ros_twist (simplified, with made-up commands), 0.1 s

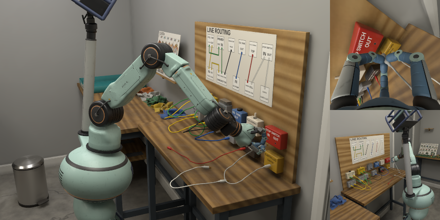R 519 -422 152, 82 -2 -57, -57 2 -82, 8, tips 0 -9 131, 12 5 132, -13 4 132. Base. Camera -290 -1508 714, 33 90 -29, 94 -35 -2

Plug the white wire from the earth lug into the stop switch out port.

twist: {linear: {x: 0.039, y: -0.004, z: -0.001}, angular: {x: 0.00, y: 0.00, z: 0.00}}
gripper: {position: 0.000}
thumb: {thumb_x: 0.000, thumb_y: 0.000, thumb_z: 0.000}
index: {index_x: 0.000, index_y: 0.000, index_z: 0.000}
middle: {middle_x: 0.011, middle_y: 0.010, middle_z: -0.013}
cmd_vel: {linear: {x: 0.000, y: 0.000}, angular: {z: 0.00}}
